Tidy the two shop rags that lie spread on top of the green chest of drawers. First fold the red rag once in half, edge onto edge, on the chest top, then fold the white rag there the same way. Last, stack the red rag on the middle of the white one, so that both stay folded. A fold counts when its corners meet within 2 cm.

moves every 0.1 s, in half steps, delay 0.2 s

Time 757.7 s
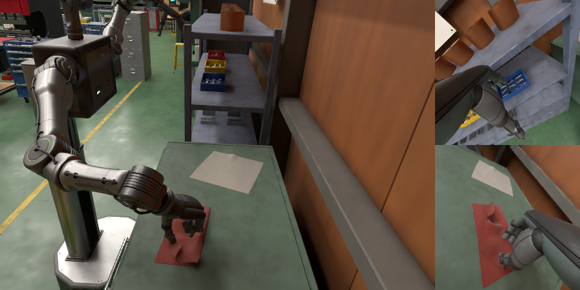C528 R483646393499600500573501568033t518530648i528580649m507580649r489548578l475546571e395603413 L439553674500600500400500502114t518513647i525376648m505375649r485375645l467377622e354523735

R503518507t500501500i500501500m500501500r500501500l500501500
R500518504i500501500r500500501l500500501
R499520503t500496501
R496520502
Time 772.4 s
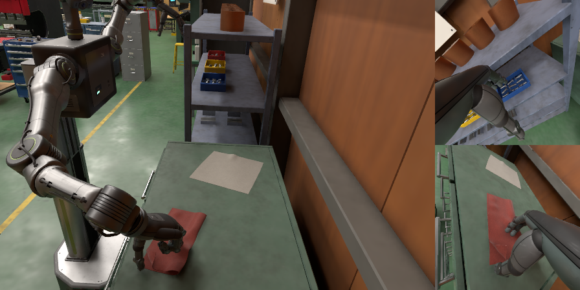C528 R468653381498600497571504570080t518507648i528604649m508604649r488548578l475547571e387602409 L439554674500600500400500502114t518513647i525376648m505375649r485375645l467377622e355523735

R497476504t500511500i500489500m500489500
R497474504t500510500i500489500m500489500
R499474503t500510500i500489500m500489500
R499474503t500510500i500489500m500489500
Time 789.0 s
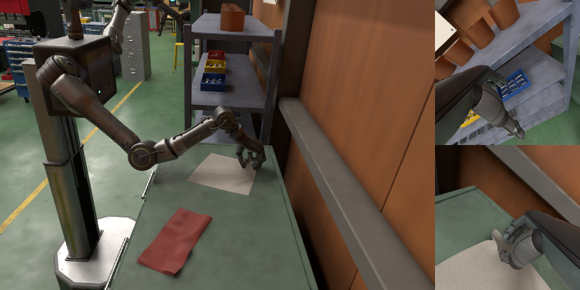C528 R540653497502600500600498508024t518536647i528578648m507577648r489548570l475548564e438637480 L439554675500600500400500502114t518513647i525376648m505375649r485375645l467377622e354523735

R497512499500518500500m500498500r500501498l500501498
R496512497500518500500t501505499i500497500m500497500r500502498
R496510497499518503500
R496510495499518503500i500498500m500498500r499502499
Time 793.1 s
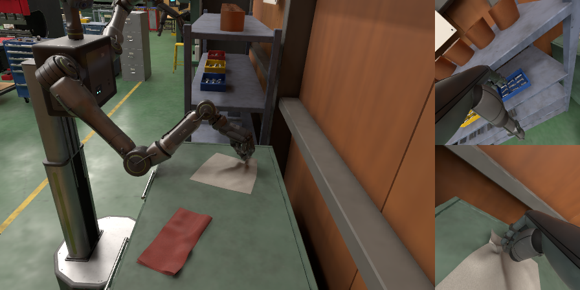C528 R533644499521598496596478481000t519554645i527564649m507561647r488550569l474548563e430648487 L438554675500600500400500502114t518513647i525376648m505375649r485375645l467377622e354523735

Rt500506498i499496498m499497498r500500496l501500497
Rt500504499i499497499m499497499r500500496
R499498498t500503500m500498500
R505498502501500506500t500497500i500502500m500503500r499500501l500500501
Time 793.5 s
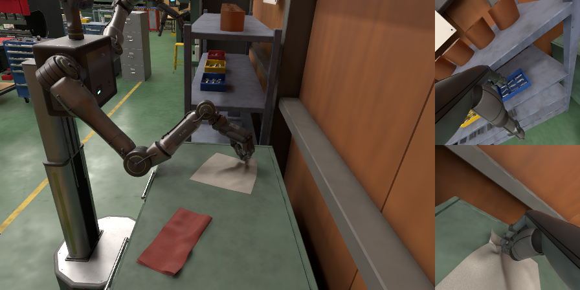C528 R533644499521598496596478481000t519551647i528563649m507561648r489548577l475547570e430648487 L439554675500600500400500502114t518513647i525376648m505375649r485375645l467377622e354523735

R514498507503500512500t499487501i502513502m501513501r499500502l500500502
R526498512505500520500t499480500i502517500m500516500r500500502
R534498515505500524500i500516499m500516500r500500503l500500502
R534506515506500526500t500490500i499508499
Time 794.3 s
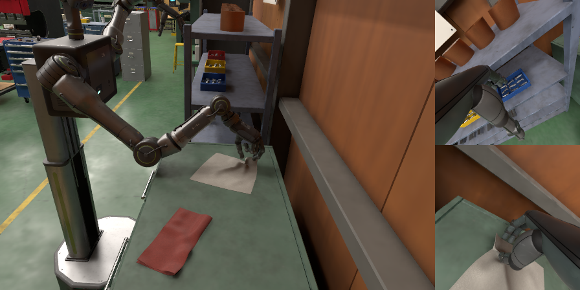C528 R539646503504600499598496481033t518530648i529581649m507581649r488548579l475546571e440638490 L439554675500600500400500502114t518513647i525376648m505375649r485375645l467377622e354523735

R499526498
hold
hold
hold
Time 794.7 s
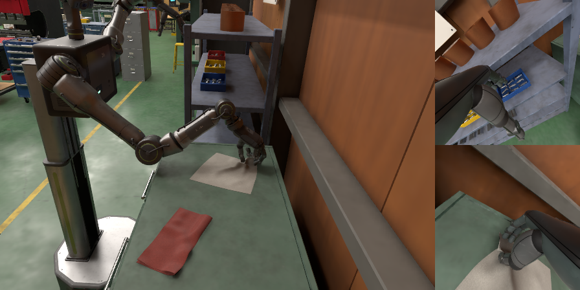C528 R541651503500600500598500481034t518530648i529581649m507581649r488548579l475546571e441637492 L439554675500600500400500502114t518513647i525376648m505375649r485375645l467377622e354523735

hold
hold
R496500497
R496502497
R496506497
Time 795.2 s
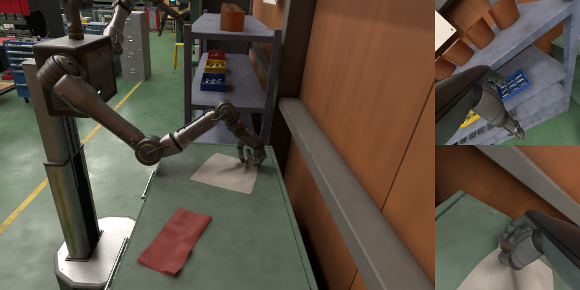C528 R541652504501600500598499481034t518530648i529581649m507581649r488548579l475546571e440638492 L439554675500600500400500502114t518513647i525376648m505375649r485375645l467377622e355524735

R497508499
R497508499
R496510497
R496510497
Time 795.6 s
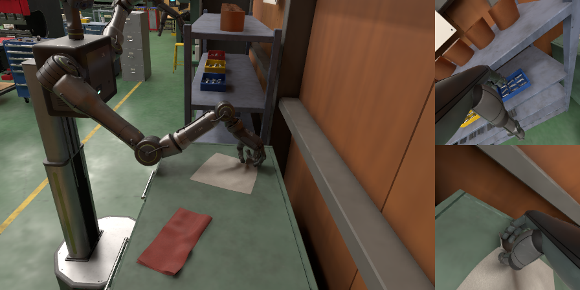C528 R541653504501600500598499481034t518530648i529581649m507581649r488548579l475546571e440638492 L439554675500600500400500502114t518513647i525376648m505375649r485375645l467377622e354523735

hold
hold
Ri499500500
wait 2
Rt501505500i500496500m500497500
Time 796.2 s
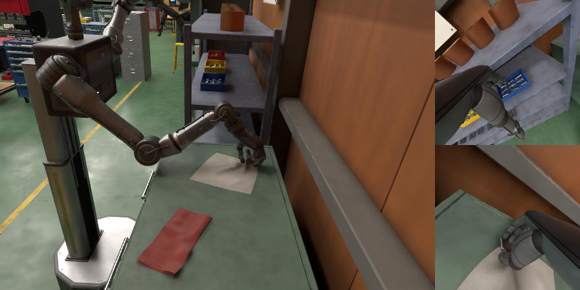C528 R541653504501600500598499481034t517530648i528581649m507581649r488548579l475546571e440638492 L439554675500600500400500502114t518513647i525376648m505375649r485375645l467377622e354523735

Rt501506500i501495500m500496500
R496508497i501495500m500496500
R498508496t501507499i500495500m500496500
Ri500495500m500496500
Rt500505500i500495500m500496500
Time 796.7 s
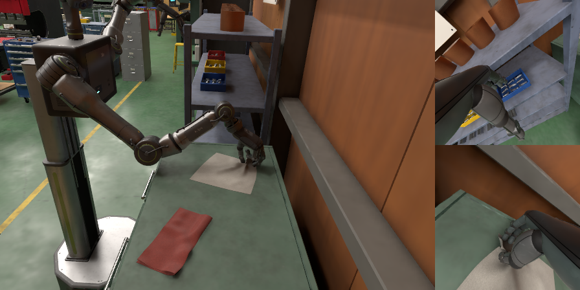C528 R541653504501600500598499481027t518532648i528577649m507578649r488548579l475546571e440638492 L438554675500600500400500502114t518513647i525376648m505375649r485375645l467377622e354523735

Rt500503500i500495500m500496500
Rt500503500i500496500m500496500
Rt500505500i500495500m500496500
Ri500495500m500496500
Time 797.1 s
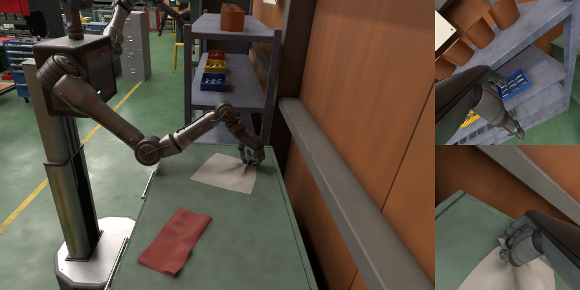C528 R541653504501600500598499481016t518538648i528570649m507573649r488548579l475546571e440638492 L439554675500600500400500502114t518513647i525376648m505375649r485375645l467377622e354523735

Rt500505500i500495500m500496500
Rt500507499i500494499m500495500
Ri500494499m500495500
Rt500507499i499494499m500495500
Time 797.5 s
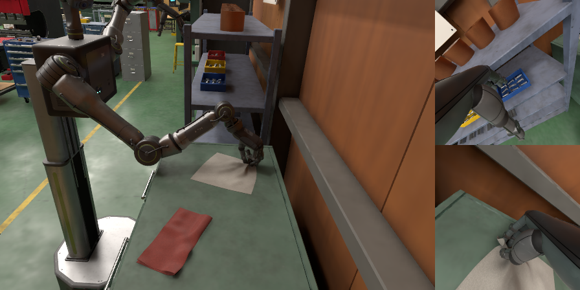C528 R541653504501600500598499481008t518540649i529565650m507568649r488548579l475546571e440638492 L438554675500600500400500502114t518513647i525376648m505375649r485375645l467377622e354523735

Ri499495500m500495500
Rt500507499i499495499m500495500
Rt500503499i499499500m500494500
R496508495t501509497i498496498m500497498r500500499
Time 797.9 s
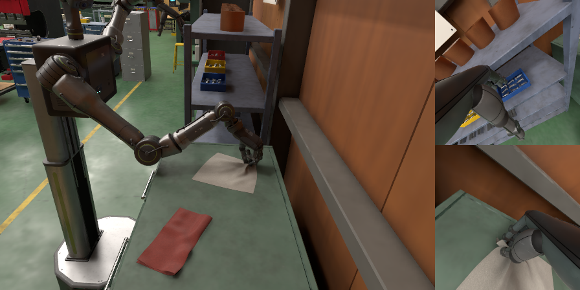C528 R541653504501600500598499481001t518543649i529561650m507562649r488548579l475546571e440638492 L438554675500600500400500502114t518513647i525376648m505375649r485375645l467377622e354523735

Rt501515496i498493498m499495497r500500496l500501497
Rt501520494i498491497m499494496l501500497
Rr500500496l501501497
Rr500500497l501501497
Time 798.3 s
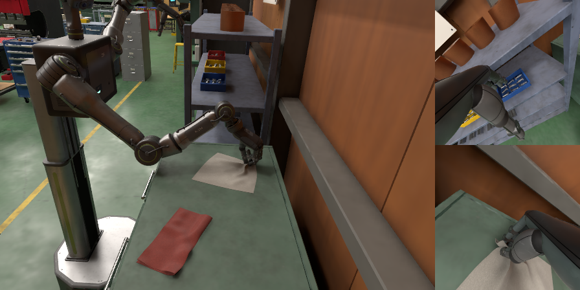C528 R541653504501600500598499481000t518543649i528561650m508560649r488548577l474547570e440638492 L439554675500600500400500502114t518513647i525376648m505375649r485375645l467377622e354523735

Rr500500497
Rr500501497l500501497
Rr500501497
Rr500501497l500501497
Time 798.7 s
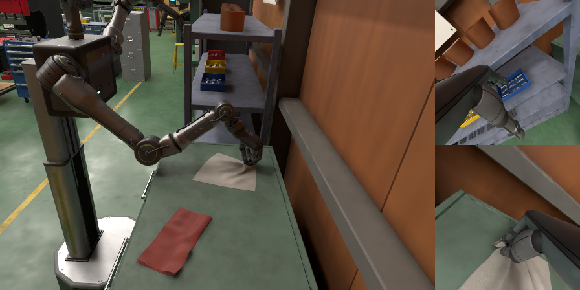C528 R541653504501600500598499481000t518543649i529559650m507561649r488548573l475548566e440638492 L439554675500600500400500502114t518513647i525376648m505375649r485375645l467377622e354523735

Rr500501497
Rr500501497l500501498
Rl500501498
Rr499501498
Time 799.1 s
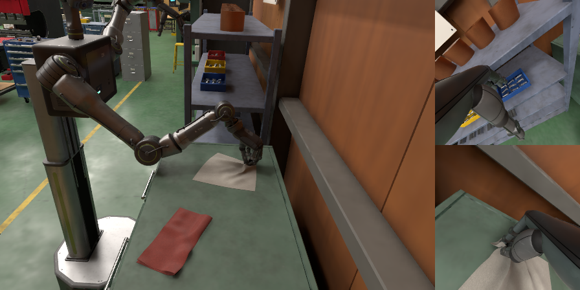C528 R541653504501600500598499481000t518543649i529559650m507561649r488549569l474549562e440638492 L439554675500600500400500502114t518513647i525376648m505375649r485375645l467377622e354523735

Rr499502499
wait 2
R496494497498500496500t502525491i496489496m499490495
R492486497498500490500t503529489i496487495m499488494
R485468501496500482500
R474454506495502476500
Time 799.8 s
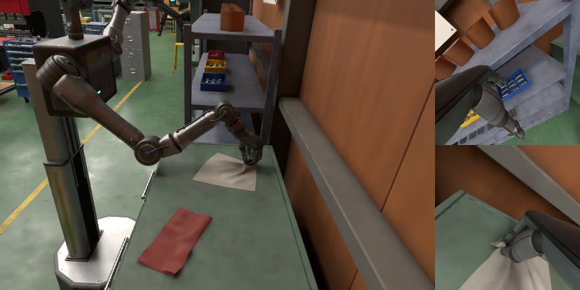C528 R541653504501600500598499481000t517543649i529559649m507561649r488551567l474550560e440638492 L439554675500600500400500502114t518513647i525376648m505375649r485375645l467377622e354523735

R462444513494500469500
R452448516493500466500t503529489
R445456519493500466500
R441464521494500468500m498487493
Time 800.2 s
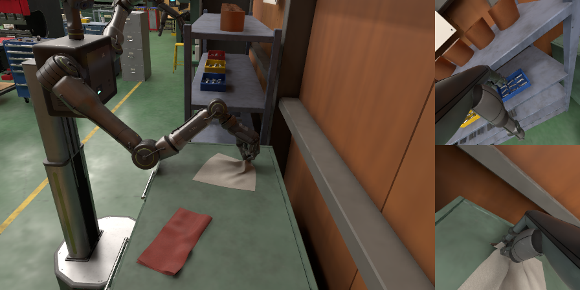C528 R538647505513599497597486481000t518543649i530559649m508560650r488551567l474550560e436644493 L439554675500600500400500502114t518513647i525376648m505375649r485375645l467377622e354523735

R447474518494500474500
R457480516495500480500t503530489
R473488508
hold
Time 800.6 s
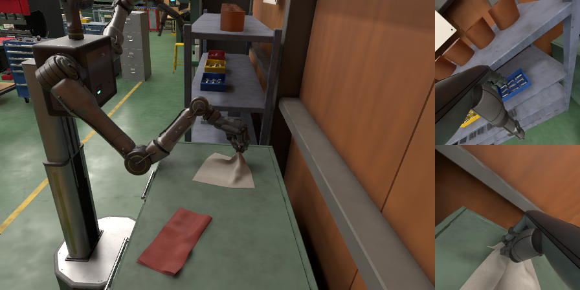C528 R530640508532594493593467482000t518543649i530559649m510560649r488551567l474550560e426654498 L439554675500600500400500502114t518513647i525376648m505375649r485375645l467377622e354523735

hold
Ri494487494
hold
hold
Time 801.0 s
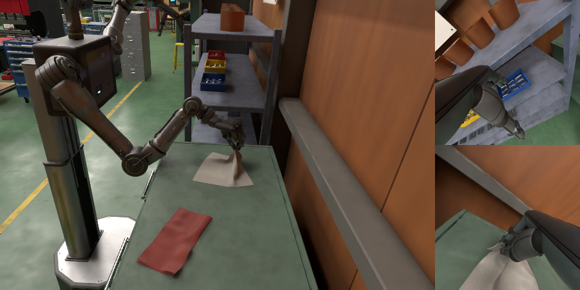C528 R527638509536593492591463482000t519544649i530559649m510561650r488551567l474550560e423656500 L439554675500600500400500502114t518513647i525376648m505375649r485375645l467377622e354523735

hold
Ri496485494
R497498499
hold
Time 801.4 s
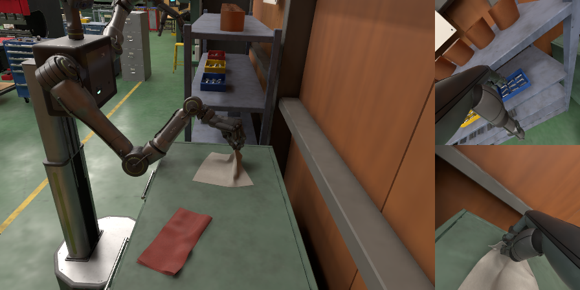C528 R527638509536593492591463482000t518545649i528560650m510561650r488551567l474550560e423656500 L439554675500600500400500502114t518513647i525376648m505375649r485375645l467377622e354523735

hold
R497498499
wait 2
R487502506500498496500
R477508513500496491500
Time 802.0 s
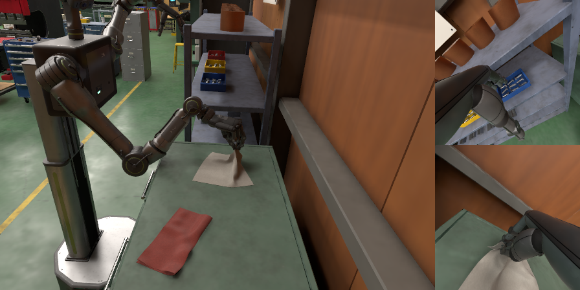C528 R527638510536593492591463482000t519544649i530559650m510561650r488551567l474550560e423656500 L439554675500600500400500502114t518513647i525376648m505375649r485375645l467377622e354523735

R463518524500494487500
R452524529499492485500
R446530532499490485500
R446532530499492487500
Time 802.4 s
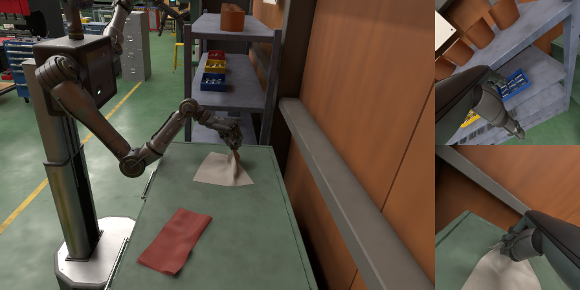C528 R524640513541591493590458484000t519544649i530559650m510561650r488551567l474550560e419660503 L439554675500600500400500502114t518513647i525376648m505375649r485375645l467377622e354523735

R448534526499492489500
R454534524500494491500
R464528517499496494500
R474520510500498496500
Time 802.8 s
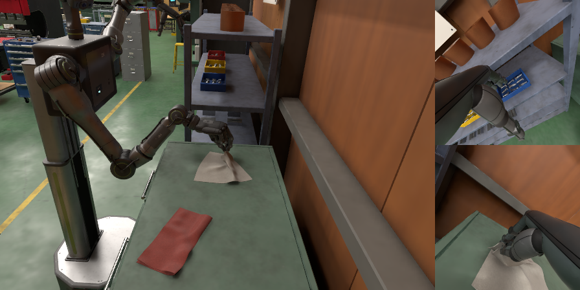C528 R516645518548588494587452489000t519544649i530559650m510561650r488551567l474550560e407668511 L439554675500600500400500502114t518513647i525376648m505375649r485375645l467377622e354523735

R485510505
hold
hold
hold
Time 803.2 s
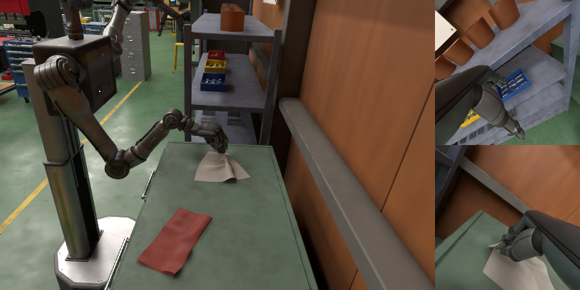C528 R512649520550586495586449490000t519544649i530559650m510561650r488551567l474550560e398671516 L439554675500600500400500502114t518513647i525376648m505375649r485375645l467377622e354523735

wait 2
R507492497501500502500
R517486494500502504500
R533478491500502509500
R545476488501504513500
